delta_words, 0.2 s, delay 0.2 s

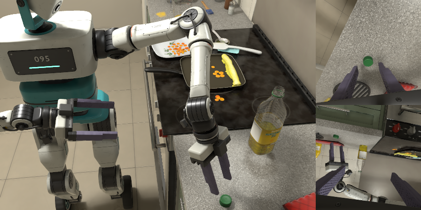R -153 654 666, 96 22 17, -18 0 98, 128. L 180 761 501, 30 92 -26, 68 -1 74, 57. Camera 839, -1 67 75, 100 1 0

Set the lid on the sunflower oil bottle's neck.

R right 0 L right 12 down 38 near 10
